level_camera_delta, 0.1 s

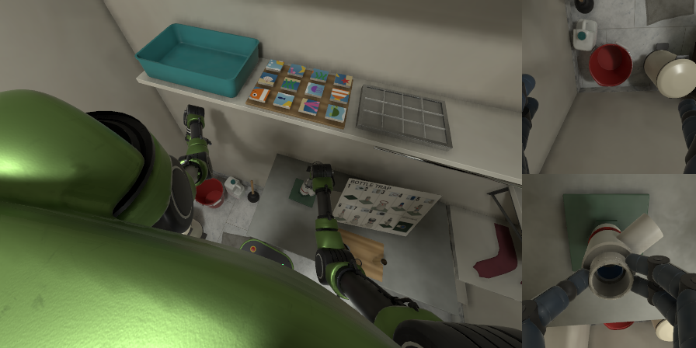R 268 861 391, -1 100 -3, -31 -3 -95, 31, tips 0 -24 145, 12 23 146, -12 24 146. L -344 830 566, 0 100 0, -45 0 -89, 126, tips 0 75 145, 12 -74 147, -12 -74 147. Base. Camera 1029, 0 89 45, 100 0 0

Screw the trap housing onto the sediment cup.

R500505500500500500485t500520493i500485495m500482493 L500500500 B500500500
